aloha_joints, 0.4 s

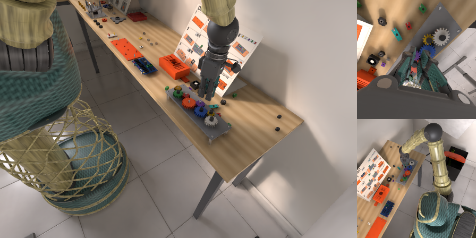R joints 158 20 -19 126 -22 -29 62, 539 -449 133, 0 0 -100, -92 -39 0, 15. Torso joints 563. Base. Camera 128 -789 568, 42 50 -75, 81 -58 7
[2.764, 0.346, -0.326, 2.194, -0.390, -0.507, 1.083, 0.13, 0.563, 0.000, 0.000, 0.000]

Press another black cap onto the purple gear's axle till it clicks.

[2.754, 0.348, -0.326, 2.194, -0.390, -0.497, 1.082, 0.00, 0.563, 0.000, 0.000, 0.000]
